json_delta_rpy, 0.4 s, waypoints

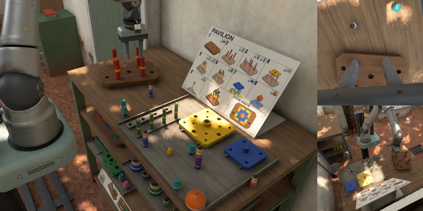R 496 170 1040, 0 0 -100, -98 20 0, 44. Base. Camera -2 -743 1533, 46 67 -59, 83 -56 0

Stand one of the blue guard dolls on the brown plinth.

{"arm": {"position": {"x": 23.0, "y": -57.2, "z": -10.0}, "rotation": {"roll": 0.0, "pitch": 0.0, "yaw": 21.5}, "grip": 0.37}, "base": {"forward": 0.0, "left": -0.2, "turn_left": 0.0}}
